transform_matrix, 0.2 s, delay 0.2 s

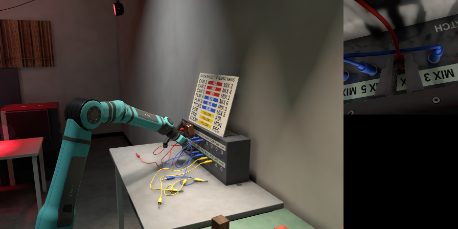R 735 565 77, 71 14 -69, -19 98 0, 13. Camera 386 -943 604, 15 97 -20, 99 -16 -1
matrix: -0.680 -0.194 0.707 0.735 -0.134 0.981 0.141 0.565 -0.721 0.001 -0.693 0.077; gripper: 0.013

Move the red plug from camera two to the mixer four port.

matrix: -0.681 -0.194 0.706 0.735 -0.135 0.981 0.140 0.565 -0.720 0.000 -0.694 0.079; gripper: 0.027
